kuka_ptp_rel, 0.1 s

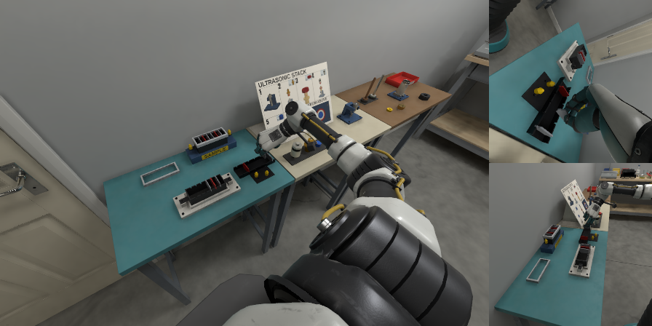R joints 10 61 79 98 -71 -105, 451 -513 73, 46 -9 -88, 18 98 -1, 0, tips 15 41 124, 23 54 125, 6 55 125, -10 40 61, -21 40 55. Torso joints 430. Base. Head -41 47. Camera 52 -60 653, 51 -45 -73, -66 -75 0

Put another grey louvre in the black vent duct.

PTP_REL {A1 -1.79, A2 0.95, A3 5.34, A4 -0.86, A5 2.33, A6 4.62}
